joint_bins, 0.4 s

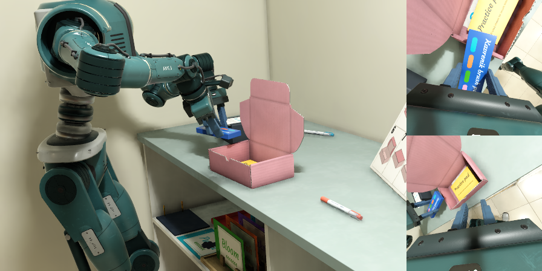R joints 70 71 -88 136 62 -51 70, 380 -169 982, 37 41 -83, 9 -91 -41, 30. L joints 24 30 -40 122 41 -102 6, 379 118 910, 16 -17 -97, -75 -66 -1, 54. Torso joints 463. Base. Camera 377 -1607 1338, -2 97 -25, 100 0 -8

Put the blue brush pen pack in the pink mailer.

128 128 128 128 128 128 128 69 163 83 104 69 121 136 109 113 128 128 128 128
